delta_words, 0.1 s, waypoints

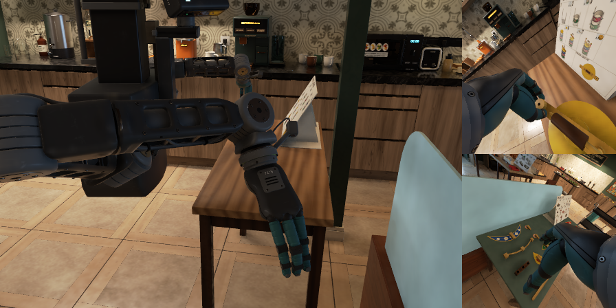R 96 385 546, 13 99 5, 27 1 -96, 96, tips 15 -12 123, 21 106 124, 4 106 125, -13 107 122. L 77 462 1742, 0 100 0, -16 0 -99, 19, tips 14 -27 125, 24 -61 125, 6 -61 125, -10 -43 55. Base. Camera 1438, 0 38 93, 100 0 0

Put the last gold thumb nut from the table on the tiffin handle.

R down 1 L left 2 down 2 cw 34 close 14t501484496i499506497m500507497r500500500 B500500500
